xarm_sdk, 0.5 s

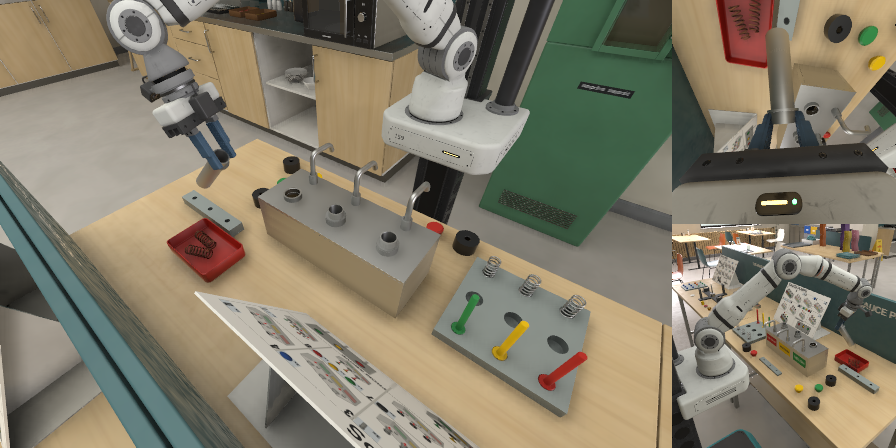R 651 -171 246, -11 33 -94, -96 -27 2, 31. Base. Camera 903 322 556, -55 -46 -70, -63 78 -2
arm.set_servo_cartesian([651.4, -170.7, 246.1, 178.5, 20.2, -75.1])
arm.set_gripper_position(243)
base.move(0.0, 0.0, 0.0)

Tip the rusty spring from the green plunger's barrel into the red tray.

arm.set_servo_cartesian([674.7, -184.5, 215.1, 178.2, 4.0, -78.6])
arm.set_gripper_position(2)
base.move(-0.1, 0.0, 0.0)
